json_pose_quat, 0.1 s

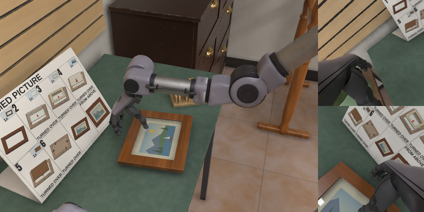R 613 -145 912, -33 -4 -94, 92 21 -33, 81, tips 15 -2 124, 25 95 125, 5 95 125, -15 95 122, -37 92 108. L 593 425 989, 0 0 -100, -100 0 0, 96, tips 15 12 123, 26 -105 124, 5 -106 125, -16 -106 122, -40 -102 103. Camera 247 604 1667, 26 -74 -62, -94 -33 -1
{"right": {"position": [0.613, -0.145, 0.912], "rotation": [0.118, -0.617, -0.769, 0.120], "gripper": 0.081, "thumb": [0.015, -0.002, 0.124], "index": [0.025, 0.095, 0.125], "middle": [0.005, 0.095, 0.125], "ring": [-0.015, 0.095, 0.122], "little": [-0.037, 0.092, 0.108]}, "left": {"position": [0.593, 0.425, 0.989], "rotation": [0.000, 0.707, -0.707, 0.000], "gripper": 0.096, "thumb": [0.015, 0.012, 0.123], "index": [0.026, -0.105, 0.124], "middle": [0.005, -0.106, 0.125], "ring": [-0.016, -0.106, 0.122], "little": [-0.040, -0.102, 0.103]}}

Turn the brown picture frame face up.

{"right": {"position": [0.608, -0.155, 0.940], "rotation": [0.089, -0.624, -0.770, 0.097], "gripper": 0.086, "thumb": [0.015, -0.003, 0.124], "index": [0.025, 0.097, 0.125], "middle": [0.005, 0.097, 0.125], "ring": [-0.015, 0.096, 0.122], "little": [-0.038, 0.095, 0.107]}}
